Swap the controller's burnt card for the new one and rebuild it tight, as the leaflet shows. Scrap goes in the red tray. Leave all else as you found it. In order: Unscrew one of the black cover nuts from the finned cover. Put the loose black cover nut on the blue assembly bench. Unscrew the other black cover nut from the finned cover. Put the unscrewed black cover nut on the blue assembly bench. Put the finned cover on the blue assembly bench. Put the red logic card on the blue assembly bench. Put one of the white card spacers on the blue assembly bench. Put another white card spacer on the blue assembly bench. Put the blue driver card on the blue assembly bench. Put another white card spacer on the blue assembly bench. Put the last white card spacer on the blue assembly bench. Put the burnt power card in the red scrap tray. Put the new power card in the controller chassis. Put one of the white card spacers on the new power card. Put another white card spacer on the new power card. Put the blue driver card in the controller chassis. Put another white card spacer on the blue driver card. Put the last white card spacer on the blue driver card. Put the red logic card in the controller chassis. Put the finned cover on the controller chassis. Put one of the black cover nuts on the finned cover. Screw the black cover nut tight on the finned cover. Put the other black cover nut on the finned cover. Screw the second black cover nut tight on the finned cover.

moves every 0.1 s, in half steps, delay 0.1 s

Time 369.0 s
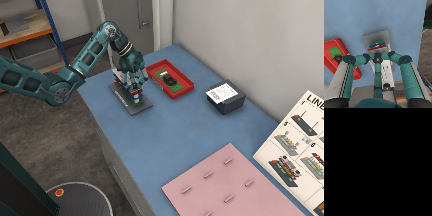C548 R473664433500600501402500518020t500481652i516509651m485509651e416627387

R501500497501554502500i472482480m527483480
R501500497499552503500i472482480m527483480
R501500497498534501500i472482480m527483480
Ri472482480m527483480
Ri471481478m527483480
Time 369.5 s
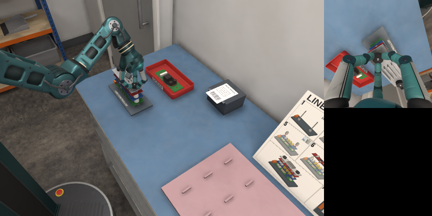C548 R473664434500600500415500553020t500482651i516509652m485509651e419623392

Ri471481478m527482480
Rt500518490i477485485m521486486
R499498496t500506497i492494496m508495496
Rt500499500i500500501m499500500
Rt500499500i501500500
Rt500498500i501501500m499501500
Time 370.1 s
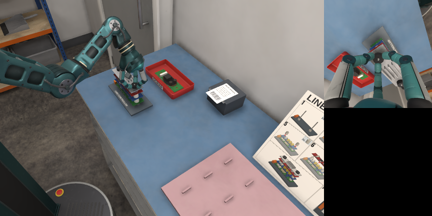C548 R473664433500600500416500554022t500481651i518510652m484509651e419623392

Rt500498499i502501499m499500499
Rt500494500i505503500m496502500
Rt500493501i506503500m494504500
Rm494504500
Rt500497501m496502501
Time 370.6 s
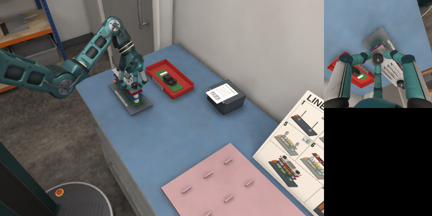C548 R473664433500600500416500555034t500475651i522513652m479512652e419623392

R500494500
R501472502
R498450501500498500500t500499500
R491442492500488500500
R481446481500476500500
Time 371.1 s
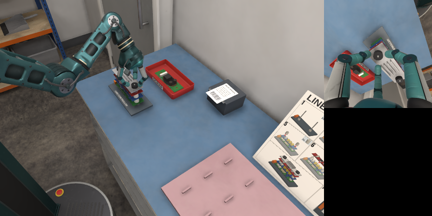C548 R473658433500600501416500554040t500472652i524514652m475515653e420622393

R475450475500466500500
R472452473498462501500
R472456473498462501500
R474456473498462501500
R475458475498464501500
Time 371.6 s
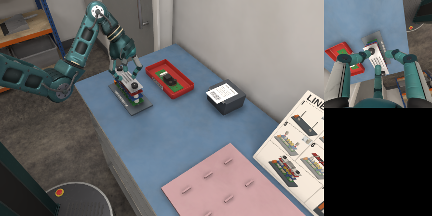C548 R467644427500600500404500527041t500471652i524514652m475515653e417626389

R478464478500468500500
R487480487500480500500
R496494495
hold
hold
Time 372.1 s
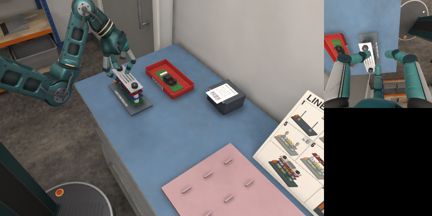C548 R462637423501600500400501504041t500471652i524514652m475515653e416627387

hold
hold
hold
hold
hold
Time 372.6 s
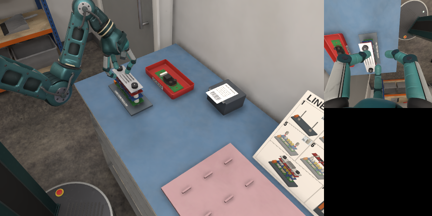C548 R462637423501600500400501505041t500471652i524514652m475515653e416627388

hold
hold
hold
hold
hold
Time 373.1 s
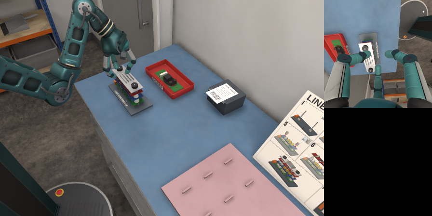C548 R462637423501600500400501505041t500471652i524514652m475515653e416627388

done
